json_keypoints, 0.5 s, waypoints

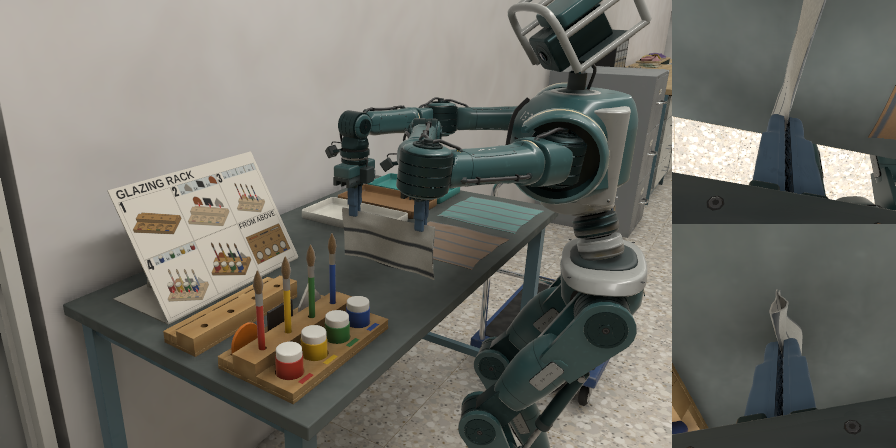R 492 123 153, 0 0 -100, -26 -97 0, 2. L 318 171 154, 0 0 -100, -26 -96 0, 2. Base. Camera 50 1388 614, 34 -87 -35, -93 -36 -1
{"right": {"points": [492.1, 122.9, 272.6, 494.6, 133.8, 152.6, 488.9, 112.4, 152.6]}, "left": {"points": [317.7, 171.3, 274.0, 315.1, 160.0, 154.1, 321.0, 181.5, 154.0]}, "base": [0.0, 0.0, 0.000]}

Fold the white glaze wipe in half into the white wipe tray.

{"right": {"points": [493.5, 122.8, 278.3, 495.8, 132.6, 158.3, 490.6, 113.3, 158.3]}, "left": {"points": [319.6, 168.9, 280.2, 317.3, 159.0, 160.2, 322.6, 178.3, 160.1]}, "base": [0.0, 0.2, 0.000]}
